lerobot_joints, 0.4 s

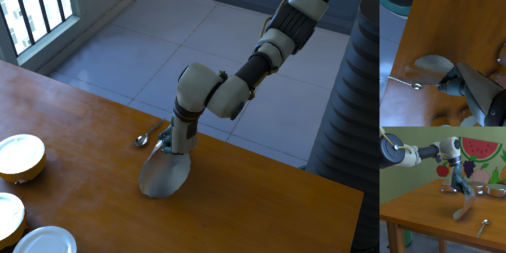R joints 25 19 68 2 -86 -82, 461 -481 116, -8 -78 -62, 27 59 -76, 0, tips 14 42 126, 16 54 126, 7 44 66, -10 42 59, -22 40 53. Torso joints 444. Camera 1053 -134 858, -63 -30 -71, -44 90 2
{"j1.pos": 24.7, "j2.pos": 18.8, "j3.pos": 68.2, "j4.pos": 2.2, "j5.pos": -86.2, "j6.pos": -82.5, "grip.pos": 0, "thumb_x.pos": 13.6, "thumb_y.pos": 42.0, "thumb_z.pos": 125.7, "index_x.pos": 16.1, "index_y.pos": 54.3, "index_z.pos": 126.4, "middle_x.pos": 6.5, "middle_y.pos": 44.1, "middle_z.pos": 66.3, "ring_x.pos": -9.8, "ring_y.pos": 41.5, "ring_z.pos": 58.6, "little_x.pos": -21.5, "little_y.pos": 40.2, "little_z.pos": 53.4, "t1.pos": 443.7}

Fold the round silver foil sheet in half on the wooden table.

{"j1.pos": 24.2, "j2.pos": 17.0, "j3.pos": 67.1, "j4.pos": -3.2, "j5.pos": -84.0, "j6.pos": -81.7, "grip.pos": 0, "thumb_x.pos": 15.2, "thumb_y.pos": 52.1, "thumb_z.pos": 122.9, "index_x.pos": 17.5, "index_y.pos": 43.5, "index_z.pos": 123.5, "middle_x.pos": 6.5, "middle_y.pos": 44.1, "middle_z.pos": 66.9, "ring_x.pos": -9.8, "ring_y.pos": 41.6, "ring_z.pos": 58.4, "little_x.pos": -21.3, "little_y.pos": 40.2, "little_z.pos": 53.4, "t1.pos": 443.7}
